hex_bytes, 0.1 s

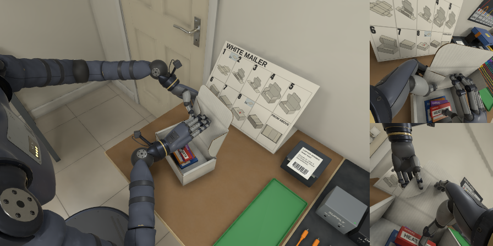R 41 659 541, 66 61 45, 50 -80 34, 96, tips 12 -37 105, 21 120 116, 4 120 116, -12 121 113, -28 117 92. L 49 635 609, 26 55 -80, -82 -31 -48, 11, tips 15 -34 125, 21 -59 125, 4 -60 126, -13 -57 122, -28 -58 110. Base. Camera 1569, 1 75 67, 100 -1 0

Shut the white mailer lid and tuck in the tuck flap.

80080080080080080000080B7FE80D8008008008008008008008008008008008007D282679F800800800C708008348008007D57F78007D88008007CC80180D7BC801800800800
